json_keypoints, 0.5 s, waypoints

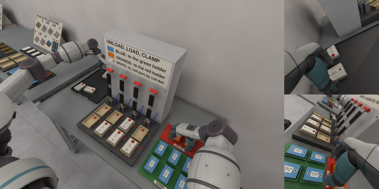R 655 -558 95, 0 0 -100, 27 96 0, 63, tips 21 16 153, 30 99 155, 5 100 155. L 966 240 6, 0 0 -100, -23 97 0, 61, tips 22 -17 153, 30 -98 155, 6 -99 154. Base. Camera 224 -557 795, 62 35 -70, 54 -84 6
{"right": {"points": [655.1, -557.9, 215.1, 643.8, -597.8, 95.1, 666.2, -518.2, 95.0], "thumb": [21.1, 16.4, 153.3], "index": [30.1, 99.2, 154.8], "middle": [5.5, 99.7, 155.0]}, "left": {"points": [966.1, 239.7, 125.8, 956.6, 279.7, 6.0, 975.2, 200.7, 5.6], "thumb": [21.9, -17.0, 153.2], "index": [29.7, -98.0, 154.6], "middle": [6.2, -99.1, 154.2]}, "base": [0.0, 0.0, 0.000]}

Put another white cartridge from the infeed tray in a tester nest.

{"right": {"points": [655.2, -557.6, 215.3, 643.9, -597.4, 95.4, 666.3, -518.0, 95.3], "thumb": [21.2, 15.8, 153.4], "index": [30.0, 98.9, 154.8], "middle": [5.4, 99.9, 154.9]}, "left": {"points": [965.2, 241.0, 112.7, 959.1, 267.2, -7.2, 971.3, 215.7, -7.4], "thumb": [22.0, -25.8, 153.0], "index": [29.7, -87.8, 154.1], "middle": [6.2, -92.1, 154.0]}}
